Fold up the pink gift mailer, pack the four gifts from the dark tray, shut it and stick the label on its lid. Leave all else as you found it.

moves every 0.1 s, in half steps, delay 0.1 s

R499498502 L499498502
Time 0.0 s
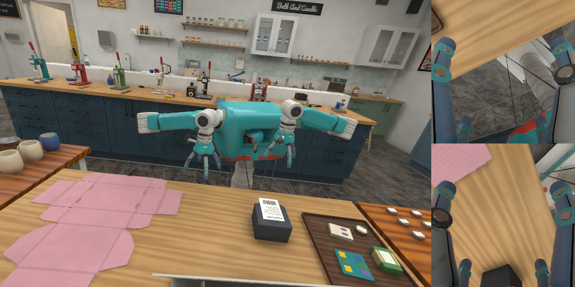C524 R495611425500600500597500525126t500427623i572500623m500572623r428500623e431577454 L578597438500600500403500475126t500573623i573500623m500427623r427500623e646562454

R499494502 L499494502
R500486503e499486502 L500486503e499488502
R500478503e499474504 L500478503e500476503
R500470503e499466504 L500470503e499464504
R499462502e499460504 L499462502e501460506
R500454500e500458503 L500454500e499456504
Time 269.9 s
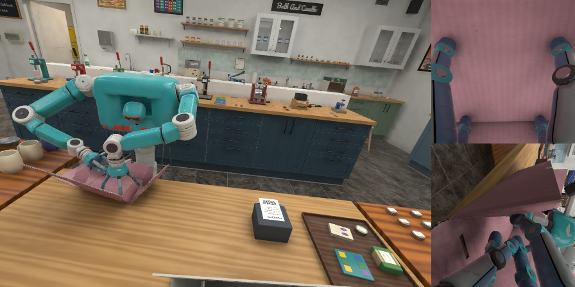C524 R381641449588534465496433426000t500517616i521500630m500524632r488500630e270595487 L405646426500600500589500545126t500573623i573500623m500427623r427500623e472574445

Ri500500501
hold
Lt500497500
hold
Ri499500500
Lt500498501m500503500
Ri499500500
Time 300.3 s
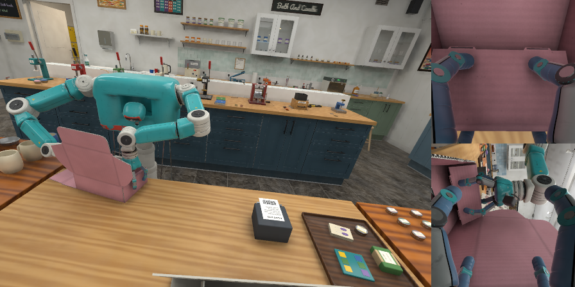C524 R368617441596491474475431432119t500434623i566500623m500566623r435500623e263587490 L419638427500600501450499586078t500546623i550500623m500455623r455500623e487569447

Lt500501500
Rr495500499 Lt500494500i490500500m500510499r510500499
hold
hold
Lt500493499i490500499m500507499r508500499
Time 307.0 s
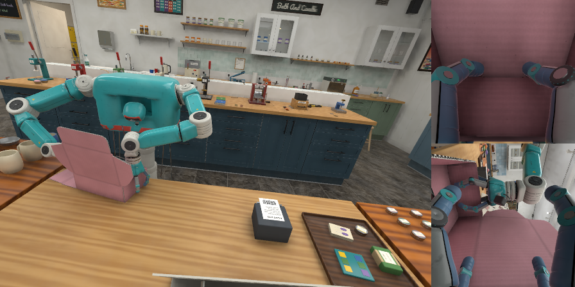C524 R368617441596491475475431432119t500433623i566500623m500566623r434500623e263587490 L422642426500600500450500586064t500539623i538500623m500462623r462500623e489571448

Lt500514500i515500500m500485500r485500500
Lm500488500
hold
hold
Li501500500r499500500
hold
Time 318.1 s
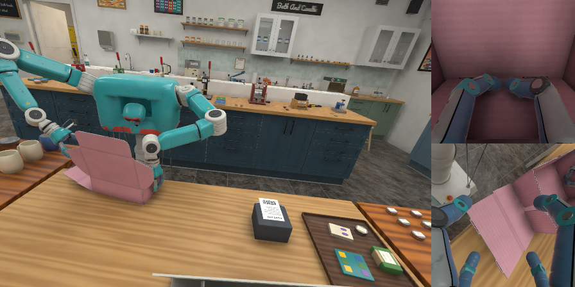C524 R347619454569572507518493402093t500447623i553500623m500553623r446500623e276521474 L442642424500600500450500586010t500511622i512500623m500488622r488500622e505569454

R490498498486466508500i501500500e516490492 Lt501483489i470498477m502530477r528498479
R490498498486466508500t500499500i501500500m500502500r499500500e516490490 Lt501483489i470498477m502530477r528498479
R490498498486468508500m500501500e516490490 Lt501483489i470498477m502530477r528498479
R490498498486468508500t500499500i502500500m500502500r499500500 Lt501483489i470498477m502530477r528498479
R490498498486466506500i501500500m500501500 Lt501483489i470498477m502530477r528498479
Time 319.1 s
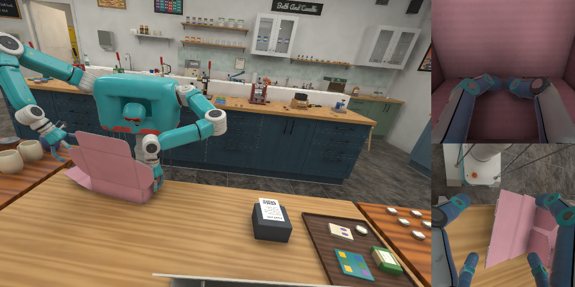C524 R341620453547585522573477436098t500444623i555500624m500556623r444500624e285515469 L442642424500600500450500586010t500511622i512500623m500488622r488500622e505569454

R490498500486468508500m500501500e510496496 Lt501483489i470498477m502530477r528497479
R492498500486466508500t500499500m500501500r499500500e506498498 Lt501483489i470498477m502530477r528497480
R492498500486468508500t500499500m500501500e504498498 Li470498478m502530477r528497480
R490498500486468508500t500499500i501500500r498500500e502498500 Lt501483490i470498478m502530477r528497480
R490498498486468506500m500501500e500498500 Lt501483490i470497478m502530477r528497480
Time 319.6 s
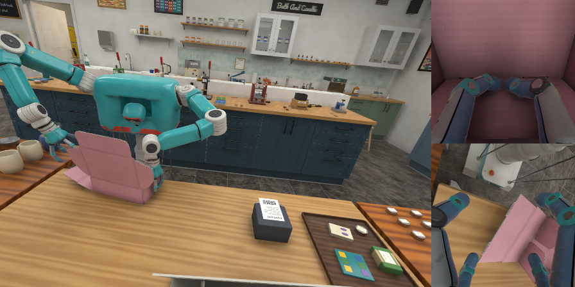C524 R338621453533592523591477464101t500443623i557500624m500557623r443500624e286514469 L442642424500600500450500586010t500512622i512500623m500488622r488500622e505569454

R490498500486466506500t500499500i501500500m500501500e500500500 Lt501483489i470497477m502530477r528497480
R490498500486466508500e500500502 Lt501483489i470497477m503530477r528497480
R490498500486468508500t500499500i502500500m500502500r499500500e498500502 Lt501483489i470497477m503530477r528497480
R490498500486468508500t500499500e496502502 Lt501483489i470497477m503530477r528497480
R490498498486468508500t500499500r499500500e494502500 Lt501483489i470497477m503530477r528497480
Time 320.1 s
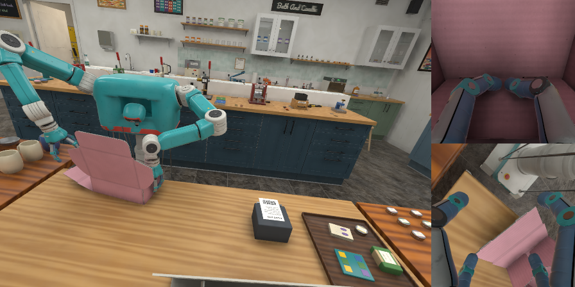C524 R334621452519596519598481497103t500442623i559500624m500558623r442500624e286515469 L442642424500600500450500586010t500512622i512500623m500488622r488500622e505569454

R490500500486468508500e494504502 Lt501483489i470497477m503530477r528497480
R490500500486468506500t500499500m500501500r498500500e492504502 Lt501483489i470497477m503530477r527497480
R490498500486468506500e490506504 Lt501483489i470497477m503530477r527497480
R490498500486468508500t500499500i501500500m500501500e490506504 Lt501483489i470497477m503530477r527497480
R490500500486468508500e488510504 Lt501483489i470497477m503530477r527497480
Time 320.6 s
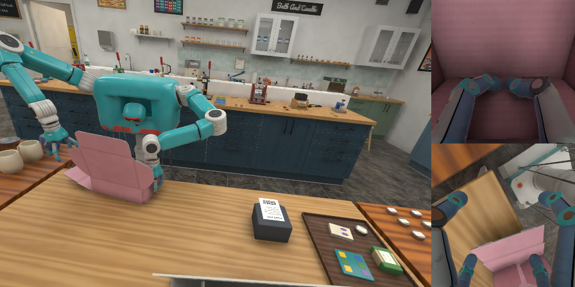C524 R331622452508599510595489529106t500441623i559500624m500559623r440500624e283516470 L442642424500600500450500586010t500512622i512500623m500488622r488500622e505569454

R490498500486466508500t500499500i502500500m500501500e484512504 Lt501483489i470497477m503530477r527497480
R490498500484466508500e482514506 Lt501483489i470497477m503530477r527497480
R490500500486472506500e484512506 Lt501483489i470497477m503530477r527497480
R494498500494486504500e490506502 Lt501483489i470497477m503530476r527497480
R498496500498496502500 Lt501483489i470497477m503530476r527497480
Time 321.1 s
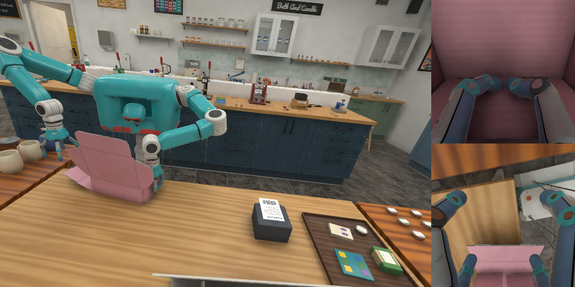C524 R329622451500600500585499553107t500440623i561500624m500560624r440500624e280519471 L442642424500600500450500586010t500512622i512500623m500488622r488500622e505569454

Lt501483489i470497477m503530476r527497480
Lt501483489i470497477m503530477r527497480
R500504504t500494500i506500500m500507500r493500500 Lt501483489i470497477m503530477r527497480
R498522508e492526492 Lt501483489i470497477m503530476r527497480
R496540510i505500499r495500499e484546488 Lt501483489i470497477m503530476r527497480
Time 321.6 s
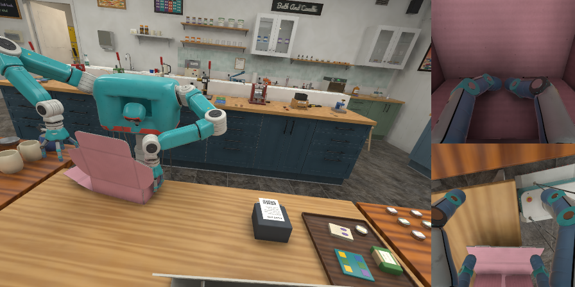C524 R328625452500600500585500553117t500435624i565500624m500565624r435500624e279522470 L442642424500600500450500586010t500512622i512500623m500488622r488500622e505569454

R492548508500502498500t500492500i507500500m500507500r493500500e482554488 Lt501483490i470497477m503530477r527497481
R494548506e486552490 Lt501483490i470497477m503530477r527497481
R498544504i505500500r495500500e496546486 Lt501483490i470497477m503530477r527497481
R502542502m500501500e498546486 Lt501483489i470497477m503530476r527497480
R506538500e498546488 Lt501483489i470497477m503530476r527497480
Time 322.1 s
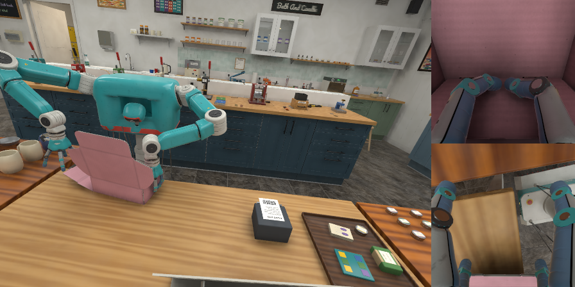C524 R327638453501600500585499553126t500427623i573500623m500573623r427500623e276535467 L442642424500600500450500586010t500512622i512500623m500488622r488500622e505569454

R506534500 Lt501483489i470497477m503530477r527497481
R512518496 Lt501483489i470497477m503530477r527497481
R518504496 Lt501483489i470497477m503530477r527497481
R520498498 Lt501483489i470497477m503530477r527497481
R518492498 Lt501483490i470497477m503530477r527497481
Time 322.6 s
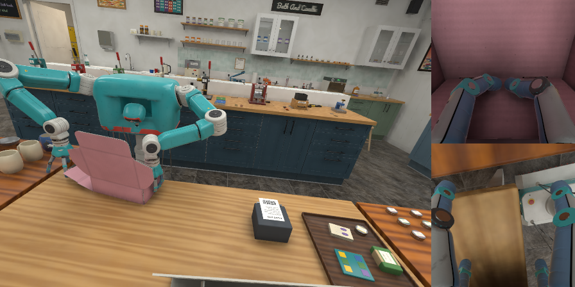C524 R331643452501600500585499553126t500427623i573500623m500573623r427500623e279541463 L442642424500600500450500586010t500512622i512500623m500488622r488500622e505569454

R514484498 Lt501483490i470497477m503530477r527497481
R510476498 Lt501483490i470497477m503530477r527497481
R506470500 Lt501483489i470497477m503530477r527497481
R506470500 Lt501483489i470497477m503530477r527497481
R508472498 Lt501483489i470497477m503530477r527497481
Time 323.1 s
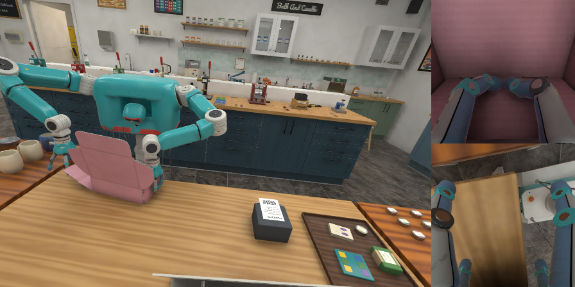C524 R334638452501600500585499553126t500427623i573500623m500573623r427500624e279537463 L442642424500600500450500586010t500512622i512500623m500488622r488500622e505569454

R510474498 Lt501483489i470497477m503530476r527497481
R510476498 Lt501483490i470497477m503530477r527497481
R510474498 Lt501483490i470497477m503530477r527497481
R514470498r500500499 Lt501483489i470497477m503530476r527497481
R518470498r499500499e516478496 Lt501483489i470497477m503530476r527497481
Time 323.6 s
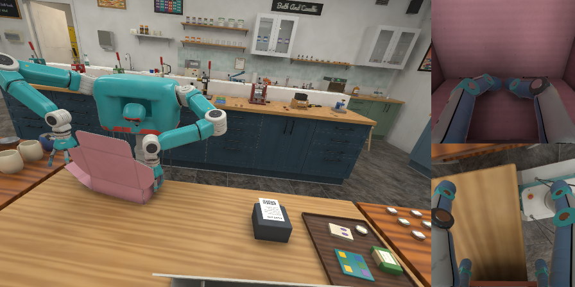C524 R336632451501600500585499552126t500427623i573500623m500573623r428500624e280534464 L442642424500600500450500586010t500511622i512500623m500488622r488500622e505569454

R520470496 Lt501483489i470497477m503530476r527497481
R522470495t500501500i499500500m500499500r500500499 Lt501483489i470497477m503530476r527497481
R526470493 Lt501483489i470497477m504530476r527497481
R530470493t500501500i498500500m500499500r502500500 Lt501483489i470497477m504530476r527497481
R532470493t500505502i492500503m500492503r508500503 Lt501483489i470497477m504530476r526497481
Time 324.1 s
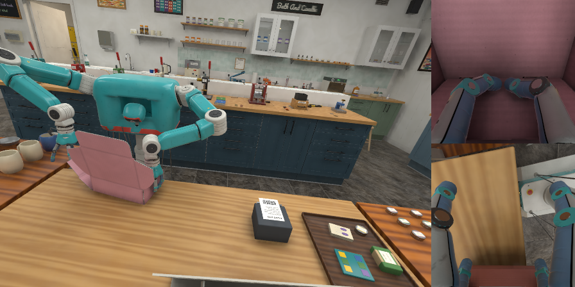C524 R343624449501600500585499553126t500428624i572500624m500571624r430500623e285529462 L442642424500600500450500586010t500511622i512500623m500488622r488500622e505569454

R536472491t500511503i483500504m500484504r516500504 Lt501483489i470497477m504530476r526497481
R540476491t500519504i471500505m500471505r528500505 Lt501483489i470497477m504530476r526497481
R546476491t500517503i475500503m500474503r525500503 Lt501483489i470497477m504530476r526497481
R548476491t500519501i472500499m500472499r527500499 Lt501483489i470497477m504530476r526497481
R548478491t500509499i486500498m500486498r513500498 Lt501483489i470497477m504530476r526497481
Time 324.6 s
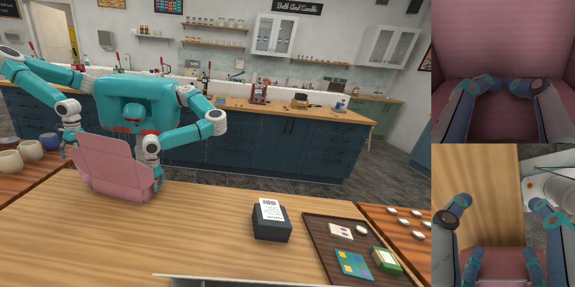C524 R354618446501600500585499552077t500450628i541500628m500540628r461500628e293526458 L442642424500600500450500586010t500511622i512500623m500488622r488500622e505569454

R546484493t500488495i518500495m500518495r481500495 Lt501483489i470497477m504530476r526497481
R544488491t500497496i514500496m500514496r483500495 Lt501483490i470497477m504530477r526497482
R542488491t500492496i519500496m500519496r475500493 Lt501483490i470497477m504530477r526497482
R540490491t500493499i514500498m500514498r477500494e540494487 Lt501484490i470497477m504530477r526497482
R536492491t500491499r478500495 Lt501483489i470497477m504530476r526497481
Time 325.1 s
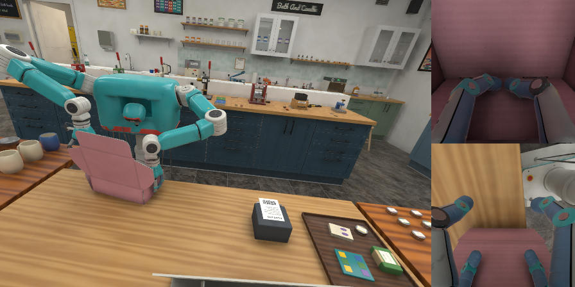C524 R366615444501600500585499553096t500444623i554500624m500554624r443500622e304525454 L442642424500600500450500586010t500511622i512500623m500488622r488500622e505569454

R534494491r483500496 Lt501483490i470497477m504530477r526497482
R534492495r491500498 Lt501484490i470497477m504530477r526497482
R534494495r496500500 Lt501484490i470497477m504530477r526497482
R532498493r500500501 Lt501484490i470497477m504530477r526497482
R530500493500500500500r502500502 Lt501484490i470497477m504530477r526497482
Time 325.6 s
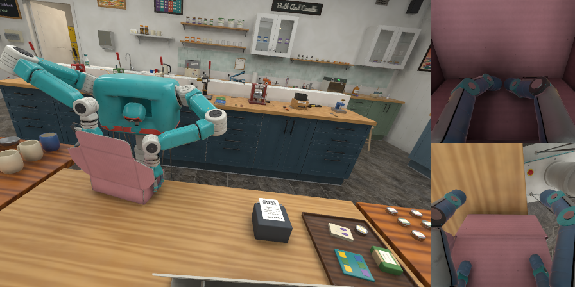C524 R375615442501600500585500552108t500439623i561500624m500561624r430500620e312526451 L442642424500600500450500586010t500511622i512500623m500488622r488500622e505569454

R530502495r503500502 Lt501484490i470497477m504530477r526497482
R528502497r503500502 Lt501484490i470497477m504530477r526497482
R516500498r502500501 Lt501484490i470497477m504530477r526497482
R506498500r502500501 Lt501484490i470497477m504530477r526497482
Lt501483490i470497477m504530477r526497482
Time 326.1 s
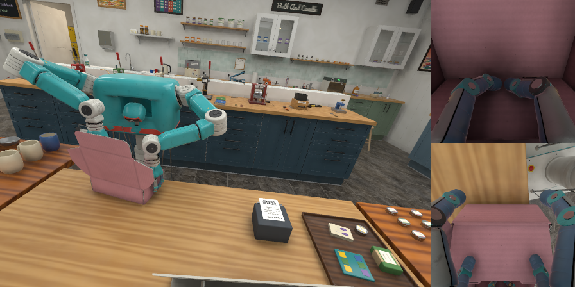C524 R379615441501600500585499552109t500439623i561500624m500561624r437500623e316527450 L442642424500600500450500586010t500512622i512500623m500488622r488500622e505569454

Lt501483489i470497477m504530476r526497482
Rr500500501 Lt501483489i470497477m504530476r526497482
R504500500 Lt501483489i470497477m504530476r526497482
R512506498 Lt501483489i470497477m504530476r526497482
R520512496 Lt501483489i470497477m504530476r526497482
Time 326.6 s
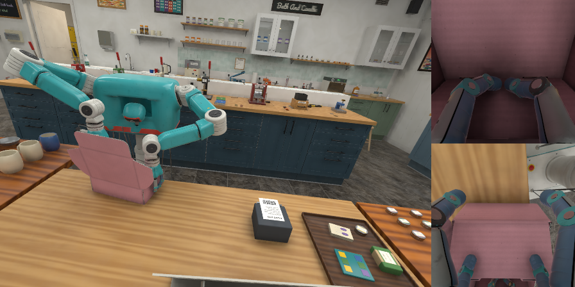C524 R381616440501600500585499552108t500439623i561500624m500561624r439500624e317528450 L442642424500600500450500586010t500512622i512500623m500488622r488500622e505569454

R524514495r499500499 Lt501484489i470497477m504530476r526497482
R522514495r498500499 Lt501484489i470497477m504530476r526497482
R518518498 Lt501484489i470497477m504530476r526497482
R514522498t500499501i501500500m500502500r496500499 Lt501484490i470497477m504530476r526497482
R512524498t500499501r495500499 Lt501484490i470497477m504530476r526497482
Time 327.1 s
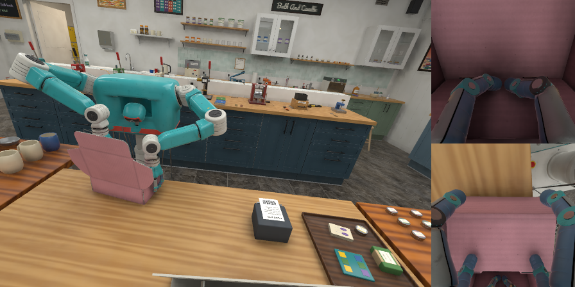C524 R386621439501600500585499552109t500439623i561500624m500561624r440500624e323532448 L442642424500600500450500586010t500512622i512500623m500488622r488500622e505569454

R510524498t500502500i499500500m500499500r501500500 Lt501484490i470497477m504530476r525497482
R510526498t500507500i492500501m500492501r509500501 Lt501484490i470497477m504530476r525497482
R508528498t500513500i483500501m500483501r519500501 Lt501484490i470497477m504530476r525497482
R506530498t500520500i472500499m500471499r529500499 Lt501484490i470497477m504530476r525497482
R504528500t500517499i475500498m500474498r526500498 Lt501484490i470497477m504530476r525497482
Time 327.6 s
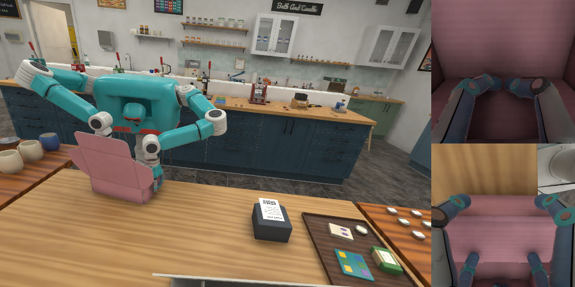C524 R388629438501600500585499553083t500451624i546500625m500548624r454500624e326538446 L442642424500600500450500586010t500512622i512500623m500488622r488500622e505569454

R502522500t500494499i509500498m500507498r491500499 Lt501484490i470497477m504530476r525497482
R500516502t500492499i513500499m500514499r484500499 Lt501484490i470497477m504530476r525497483
R500516502t500491499i515500498m500518499r480500499 Lt501484490i470497477m504530476r525497483
R498516502t500501500i502500499m500508499r491500499 Lt501484490i470497477m504530476r525497483
R496514502i498500500r501500500 Lt501484490i470497477m504530476r525497483
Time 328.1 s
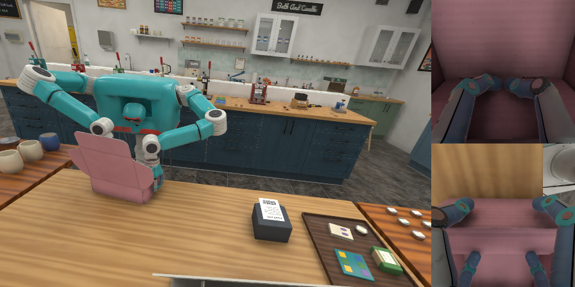C524 R388635438501600500585499553092t500449623i553500622m500554622r446500623e328542446 L442642424500600500450500586010t500512622i512500623m500488622r488500622e505569454

R496514504t500506501i494500501m500495501r506500501 Lt501484490i470497477m504530476r525497483
R496512502t500504500i494500501m500493501 Lt501484490i470497477m504530476r525497483
R496512502i494500500m500488501r511500500 Lt501484490i470497477m504530476r525497483
R494508502t500499500i495500500m500494500r505500500 Lt501484490i470497477m504530476r525497483
R494506502t500506500i495500500m500489500r499500500 Lt501484490i470497477m505530476r525497483
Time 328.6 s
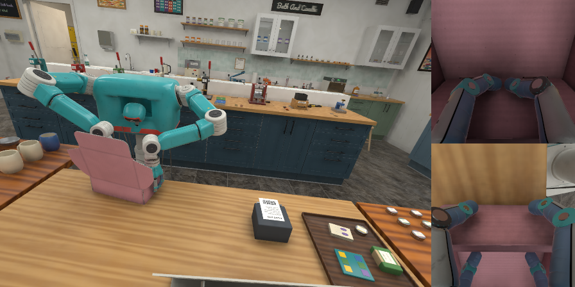C524 R387639439501600500585499552081t500454623i545500623m500549623r452500623e328544445 L442642424500600500450500586010t500512622i512500623m500488622r488500622e505569454

R494506502i495500500m500501500r498500500 Lt501484490i469497477m505530476r525497483
R494506502t500503500i494500500m500493500r508500500 Lt501484490i469497477m505530476r525497483
R494506502t500501500i492500499m500491500r512500500 Lt501484490i469497477m505530476r525497483
R496506502i494500499 Lt501484490i469497477m505530476r525497483
R496504502t500506499i491500499m500488499r512500499 Lt501484490i469497476m505530476r525497483
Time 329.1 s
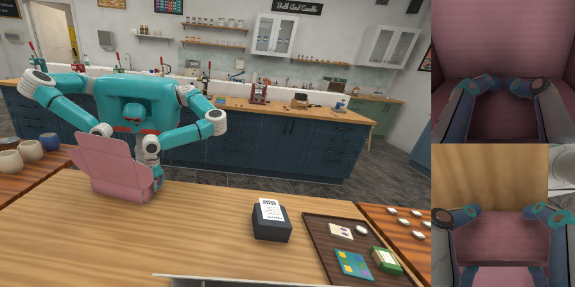C524 R386641439501600500585499552071t500459623i536500623m500543623r458500623e327545445 L442642424500600500450500586010t500512622i512500623m500488622r488500622e505569454

R494502502t500507499i493500499m500489499r511500499 Lt501484490i469497476m505530476r525497483
R492500502t500507499i493500499m500490499r510500499 Lt501484490i469497476m505530476r525497483
R492498504t500506500i493500499m500491499r509500499 Lt501484490i469497476m505530476r525497483
R494498504t500506499i494500499m500491498r509500498 Lt501484490i469497476m505530476r525497483
R494498502t500507499i492500499m500490498r511500498 Lt501484490i469497476m505530476r525497483
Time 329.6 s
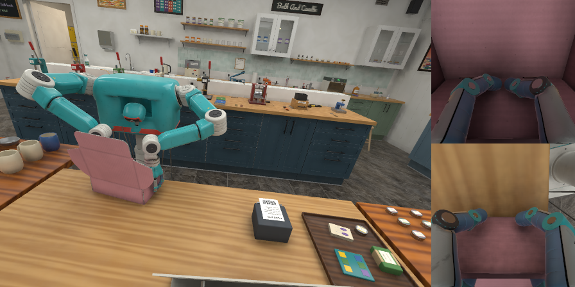C524 R385642440501600500585499553052t500469622i526500621m500534623r467500623e326545445 L442642424500600500450500586010t500512622i512500623m500488622r488500622e505569454

Rt500507499i492500498m500488497r512500497 Lt501484490i469497476m505530476r525496483
Rt500506499i492500498m500487497r513500497 Lt501484490i469497476m505530476r525496483
Rt500506499i492500498m500486497r515500496 Lt501484490i469497476m505530476r525496483
Rt500505498i491500497m500485496r515500495 Lt501484490i469497476m505530476r525496483
R494500500t500505498i490500496m500484495r516500494 Lt501484490i469497476m505530476r525496483
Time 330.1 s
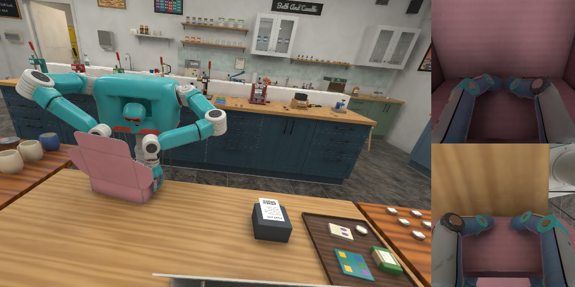C524 R384642440501600500585499553039t500477621i520500621m500530622r471500622e326545445 L442642425500600500450500587010t500512622i512500623m500488622r488500622e505569454

Ri489500495m500483494r517500494 Lt501484490i469497476m505530476r525496483
Rt500505498i488500494m500482493r518500493 Lt501484490i469497476m505530476r525496483
Rt500505498i487500494m500481493r520500493 Lt501484490i469497476m505530476r524496483
Rt500506498i486500493m500479492r521500492 Lt501484490i469497476m505530476r524496483
R492500500t500506497i484500492m500478491r522500491 Lt501484490i469497476m505530476r524496483
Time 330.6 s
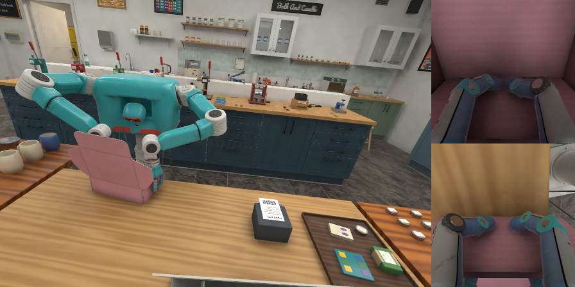C524 R384642439502600500585499553037t500479620i520500621m500529622r472500622e325545445 L442642425500600500450500586010t500512622i512500623m500488622r488500622e505569454

Rt500507497i483500492m500477491r523500490 Lt502484490i469497476m505530476r524496483
Rt500508496i483500491m500477490 Lt502484490i469497476m505530476r524496483
Rt500509496i482500491m500478490r522500490 Lt502484490i469497476m505530476r524496483
Ri482500490 Lt502484491i469497476m505530476r524496484
R498498500t500507496i482500489m500484492 Lt502484491i469497476m505530476r524496484
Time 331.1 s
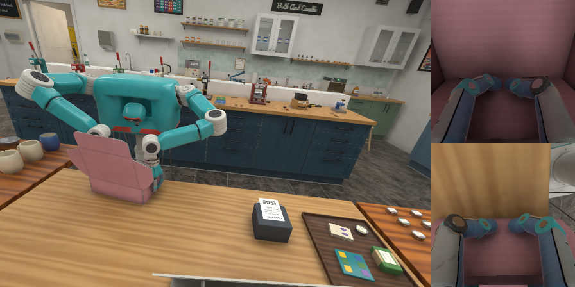C524 R384642440501600500585499553022t500484618i516500619m500519619r481500619e325545445 L442642424500600500450500586011t500512622i512500623m500488622r488500622e505569454

R500498500t500506496i482500489 Lt502484490i469497476m505530476r524496484
R502498500t500506497m501488494r513499493 Lt502484490i469497476m505530476r524496484
R502500500t500504498i483499490m501490495r512499494 Lt502484490i469497476m505530476r524496484
R502500500i484499490m501490495r511499494 Lt502484490i469497476m505530476r524496484
R502500500t500508497i480500489m500483491r518500490 Lt502484490i469497476m505530476r524496484
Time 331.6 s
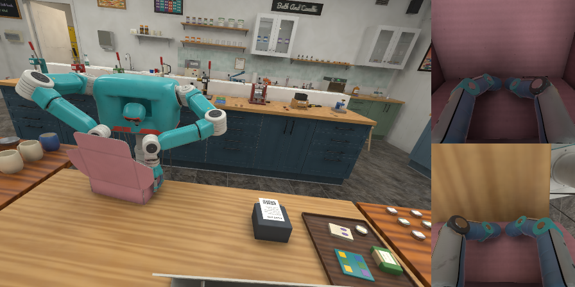C524 R383643440501600500585499553013t500487616i513500617m500514617r486500617e325546445 L442642424500600500449500586011t500512622i512500623m500488622r488500622e505569454

R502502498 Lt502484490i469497476m505530476r524496484
Lt502484490i469497476m505530476r524496484
R502504500m500483490 Lt502484490i469497476m505530476r524496484
Rt500508496r518500489 Lt502484490i469497476m505530476r524496484
Lt502484490i469497476m505530476r523496484
Lt502484490i469497476m505530476r523496484
Lt502484490i469497476m505530476r523496484
Lt502484490i469497476m505530476r523496485
R502502500 L502500502t502484490i469497476m505530476r523496485
R502498500 L502494502t502484490i469497476m505530476r523496485
R500492500 L502488502t502484490i469497476m506530476r523496485
R500486500 L500482502t502484490i469497476m506530476r523496485
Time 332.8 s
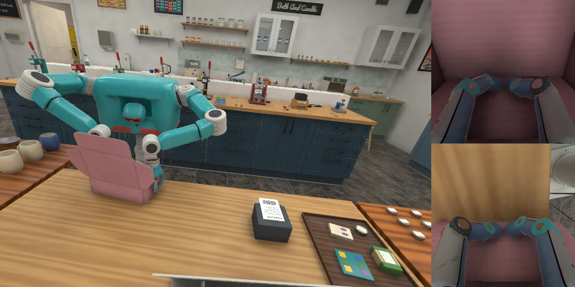C524 R384642439501600500585499553012t500488617i513500619m500513618r487500619e325545445 L442642424500600500449500586011t500512622i512500623m500488622r488500622e505569454

R500474500 L500474502t502484490i469497476m506530476r523496485
R500460502e498470504 L500462502t502484490i469497476m506530476r523496485
R500450502 L500450502t502484490i469497476m506530476r523496485
R500446502i480500487 L500444504t502484490i469497476m506530476r523496485
R500446502 L500444504t502484490i469497476m506530476r523496485
